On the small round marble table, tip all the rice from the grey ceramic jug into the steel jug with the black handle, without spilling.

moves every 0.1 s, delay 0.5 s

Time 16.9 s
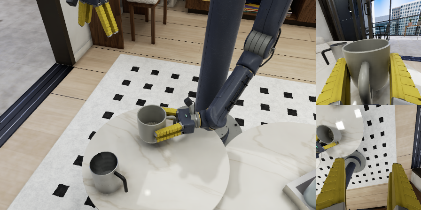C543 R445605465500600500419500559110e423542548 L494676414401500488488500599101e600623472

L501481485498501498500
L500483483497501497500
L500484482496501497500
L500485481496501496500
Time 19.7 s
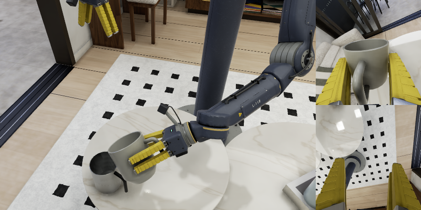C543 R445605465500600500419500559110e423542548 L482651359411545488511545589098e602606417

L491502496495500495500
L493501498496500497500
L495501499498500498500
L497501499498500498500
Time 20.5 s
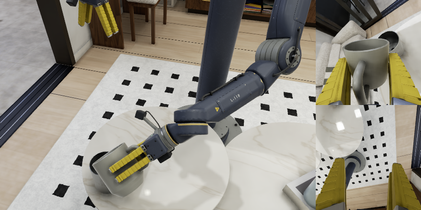C543 R445605465500600500419500559110e423542548 L473654353420556480521557579098e588601413

hold
hold
hold
hold
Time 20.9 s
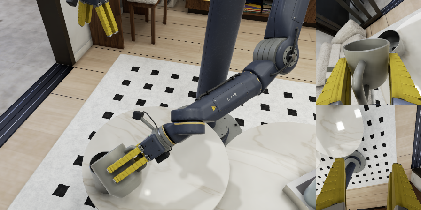C543 R445605465500600500419500559110e423542548 L472655352421558479522558578098e587601414

hold
hold
hold
hold
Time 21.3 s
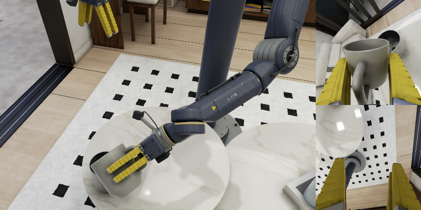C543 R445605465500600500419500559110e423542548 L472655352421558479522558578098e587601414

hold
hold
hold
hold
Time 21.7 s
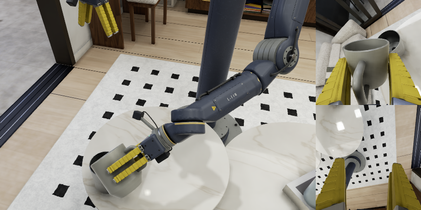C543 R445605465500600500419500559110e423542548 L472655352421558479522558578098e587601414

L500498500499499501500
L500498500498498502500
L501498500497497503500
L501498500495496504500
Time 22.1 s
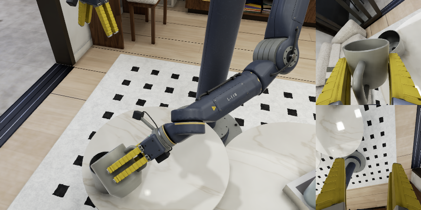C543 R445605465500600500419500559110e423542548 L472655352421558479522558578098e587601414

L501497501494495504500
L500495501493495505500
L501495501493494506500
L502495500493494506500
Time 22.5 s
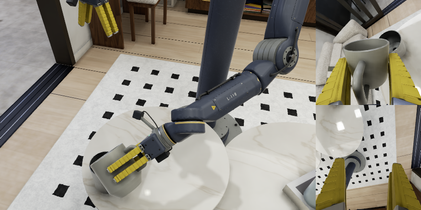C543 R445605465500600500419500559110e423542548 L471654352420556478520559578098e587601414

L501494501492494505500
L500493501491494505500
L500495501491494505500
L500494501492495505500
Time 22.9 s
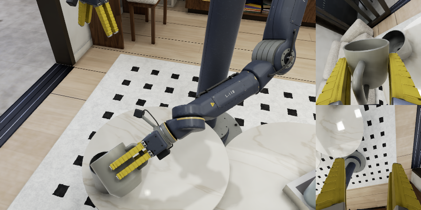C543 R445605465500600500419500559110e423542548 L472654352419549469511566574098e589605419

L500495501492495504500
L500495500491495504500
L499497501491496504500
L500498500492496503500
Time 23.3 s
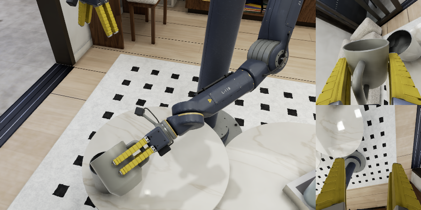C543 R445605465500600500419500559110e423542548 L472652352419539457500574567098e588610428

L500498501492496503500
L499498501491497502500
L499500501491497502500
L498499501492497501500
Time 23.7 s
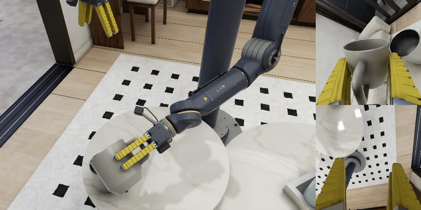C543 R445605465500600500419500559110e423542548 L472650352420526446489582556097e586613435

L498500501492498501500
L498499500491499501500
L499500501491499500500
L498500501492499499500
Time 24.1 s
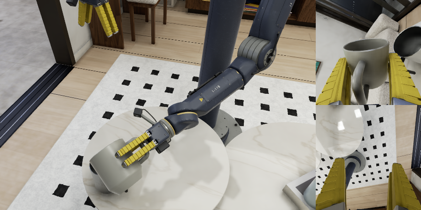C543 R445605465500600500419500559110e423542548 L472649353422517440484587547097e584614439

L498500502493499499500
L498500501494500499500
L498500502494500499500
L498500501495500498500
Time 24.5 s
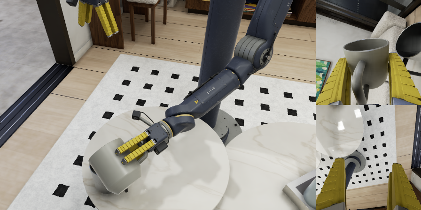C543 R445605464500600500419500559110e423542548 L471650353423507436480592534097e581613439

L498500501496500498500
L499500500
L500500500498501499500
hold
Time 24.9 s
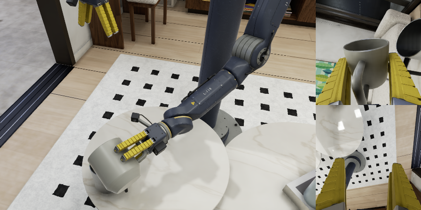C543 R445605465500600500419500559110e423542548 L471650354424503435481595526097e578612439

hold
hold
hold
hold
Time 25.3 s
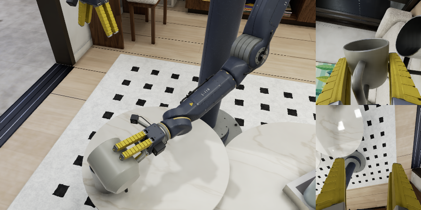C543 R445605465500600500419500559110e423542548 L470651354424501435483596521097e577612438

hold
hold
hold
hold
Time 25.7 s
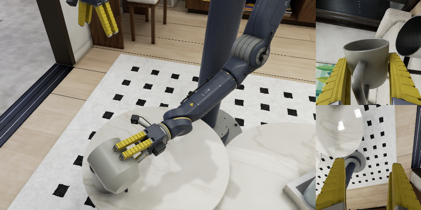C543 R445605465500600500419500559110e423542548 L470651354423500436484597520097e577611438

hold
hold
L500499500499500500500
L500500499498500500500
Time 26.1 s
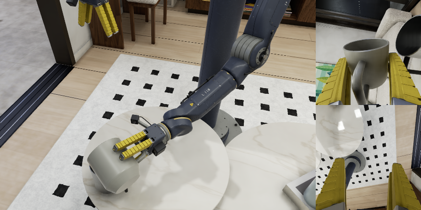C543 R445605465500600500419500559110e423542548 L470651354423500436484597520097e577611438

L500500500497500499500
L499500500497500498500
L499499501497500498500
L499498500497501498500
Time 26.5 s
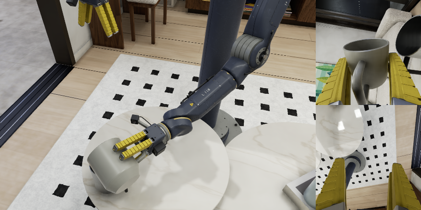C543 R445605465500600500419500559110e423542548 L470651354423500436484597520097e577611438

L499499501497501497500
L499499500496501497500
L498499501496501497500
L499498500496501497500
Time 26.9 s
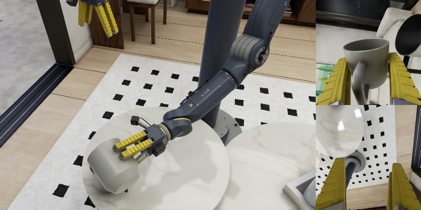C543 R445605465500600500419500559110e423542548 L470651354423499436485597517097e576611437

L499499501497501497500
L499499501496501498500
L498499501496501497500
L498498501496500497500
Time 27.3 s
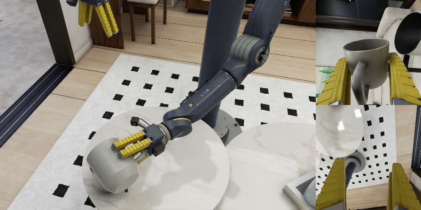C543 R445605465500600500419500559110e423542548 L469651354423500437489598513097e576611437

L498499501497500497500
L498499502496501498500
L498498501496501497500
L499498501496501497500
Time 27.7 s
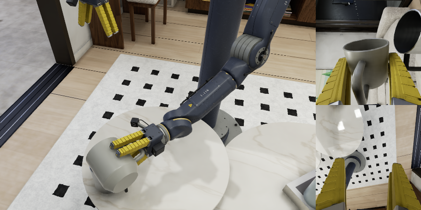C543 R445605465500600500419500559110e423542548 L469651354422499438493599508098e576611436

L499498501496501497500
L499498501496501498500
L498498501496501498500
L498498502496501497500
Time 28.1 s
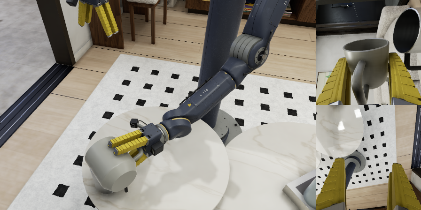C543 R445605465500600500419500559110e423542548 L468651355421499439497600503098e576610436

L498498502496501497500
L498498502497501497500
L498498501497501498500
L498498501496501498500
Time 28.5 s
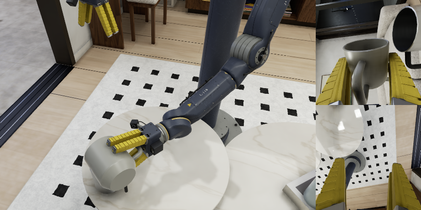C543 R445605465500600500419500559110e423542548 L467650355420499440500600498098e576610436

L499499501496501497500
L499499502496501497500
L499499501497500498500
L498499501497500498500
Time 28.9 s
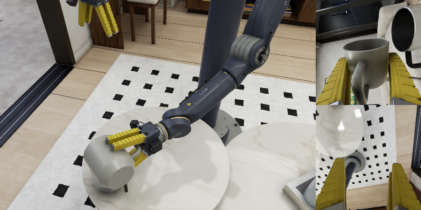C543 R445605465500600500419500559110e423542548 L466650356419500441505600493098e576610436

hold
L499498501498501499500
hold
L500499500499500500500
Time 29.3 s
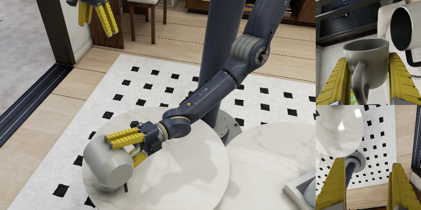C543 R445605465500600500419500559110e423542548 L466650357418500442508599488097e576610436

hold
L500499500
hold
hold
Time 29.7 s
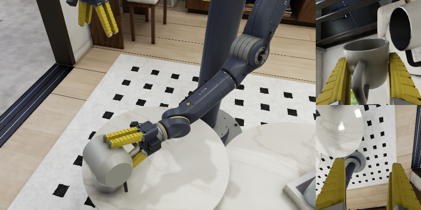C543 R445605465500600500419500559110e423542548 L465650357418500443510598485097e576610436

L500498501
hold
L500498501499500499500
L500498501
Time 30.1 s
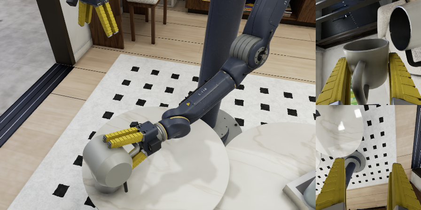C543 R445605465500600500419500559110e423542548 L465650357418499442510598485098e576610436

L500498501498500499500
L500499501498500499500
L499499500498501499500
L499498500498501499500
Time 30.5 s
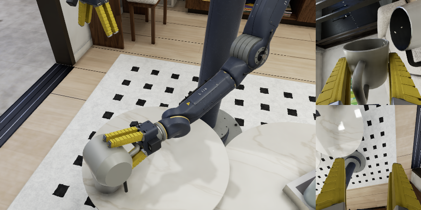C543 R445605465500600500419500559110e423542548 L465650357418500442510598485097e576610436

L499498501
L499499502498500499500
L499499501498500499500
L500499501498500499500
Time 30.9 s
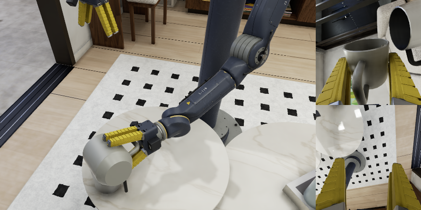C543 R445605465500600500419500559110e423542548 L465650357418500442511598484097e576611437

L500498501
L499499501498500499500
L499498500498501499500
L499499501498501499500
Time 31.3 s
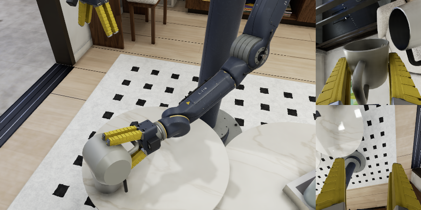C543 R445605465500600500419500559110e423542548 L465650358418500443513597481097e576610436

hold
L499499501498500499500
hold
L499499501498500499500
